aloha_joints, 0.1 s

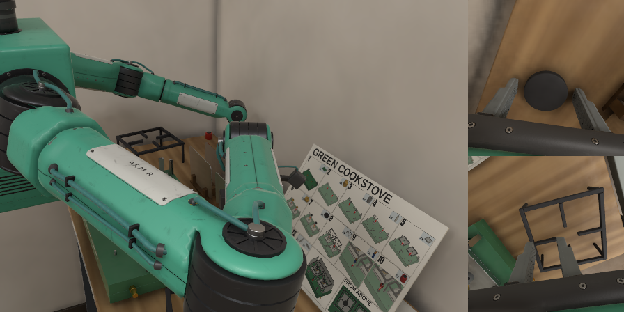R joints 74 74 -83 136 -99 88 -98, 391 -313 212, 0 0 -100, -35 -94 0, 30. L joints 67 32 -85 55 78 -73 -51, 726 313 17, 0 0 -100, -97 -26 0, 76. Torso joints 735. Base. Camera 32 -901 717, 45 79 -42, 87 -48 3
[1.172, 0.555, -1.490, 0.968, 1.364, -1.266, -0.882, 0.69, 1.288, 1.289, -1.440, 2.370, -1.727, 1.532, -1.708, 0.28, 0.735, 0.000, 0.000, 0.000]

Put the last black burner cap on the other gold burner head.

[1.172, 0.553, -1.489, 0.965, 1.364, -1.267, -0.883, 0.33, 1.288, 1.288, -1.440, 2.370, -1.727, 1.532, -1.708, 0.28, 0.735, 0.000, 0.000, 0.000]
